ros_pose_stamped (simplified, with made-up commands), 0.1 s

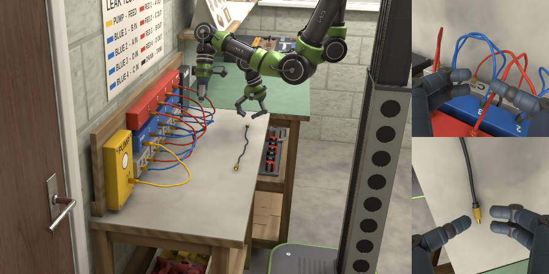R 377 -140 909, 20 2 -98, 98 -3 20, 23, tips 0 -20 129, 12 20 131, -12 20 130. L 532 82 1050, 11 -26 -96, -15 95 -28, 23, tips 0 21 129, 12 -20 131, -12 -20 130. Base. Camera 212 1700 1614, 17 -90 -40, -98 -19 2
right_pose: {position: {x: 0.3770, y: -0.1402, z: 0.9089}, orientation: {x: 0.713, y: 0.694, z: 0.079, w: 0.064}}
right_gripper: {position: 0.0232}
right_thumb: {thumb_x: 0.0000, thumb_y: -0.0205, thumb_z: 0.1294}
right_index: {index_x: 0.0115, index_y: 0.0201, index_z: 0.1306}
right_middle: {middle_x: -0.0115, middle_y: 0.0196, middle_z: 0.1302}
left_pose: {position: {x: 0.5324, y: 0.0822, z: 1.0504}, orientation: {x: -0.081, y: 0.986, z: -0.136, w: 0.045}}
left_gripper: {position: 0.0235}
left_thumb: {thumb_x: 0.0000, thumb_y: 0.0206, thumb_z: 0.1293}
left_index: {index_x: 0.0115, index_y: -0.0198, index_z: 0.1308}
left_middle: {middle_x: -0.0115, middle_y: -0.0201, middle_z: 0.1304}
base: {forward: 0.0000, left: 0.0000, turn_left: 0.000}

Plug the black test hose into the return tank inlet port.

right_pose: {position: {x: 0.3772, y: -0.1401, z: 0.9089}, orientation: {x: 0.713, y: 0.694, z: 0.079, w: 0.064}}
right_gripper: {position: 0.0234}
right_thumb: {thumb_x: 0.0000, thumb_y: -0.0202, thumb_z: 0.1290}
right_index: {index_x: 0.0115, index_y: 0.0202, index_z: 0.1313}
right_middle: {middle_x: -0.0115, middle_y: 0.0195, middle_z: 0.1302}
left_pose: {position: {x: 0.4889, y: 0.1374, z: 1.0219}, orientation: {x: -0.188, y: 0.971, z: -0.138, w: 0.063}}
left_gripper: {position: 0.0238}
left_thumb: {thumb_x: 0.0000, thumb_y: 0.0202, thumb_z: 0.1292}
left_index: {index_x: 0.0115, index_y: -0.0203, index_z: 0.1307}
left_middle: {middle_x: -0.0115, middle_y: -0.0202, middle_z: 0.1303}
